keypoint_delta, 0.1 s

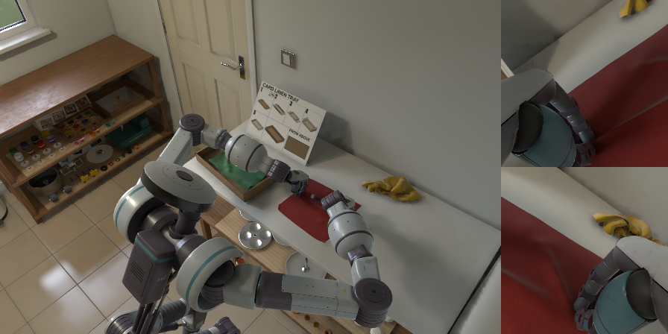R 318 1475 1130, -1 100 -1, 69 2 73, 0, tips 22 54 150, 30 68 153, 6 69 152. L 140 1475 1289, 0 100 -1, -68 -1 -73, 0, tips 22 -52 150, 30 -70 153, 6 -72 153. Base. Camera 2293, -4 71 71, 100 6 0

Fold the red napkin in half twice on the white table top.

R500501500t501505498i500494498m500499500 L501501501t500494498i500506499m500503499 B500500500
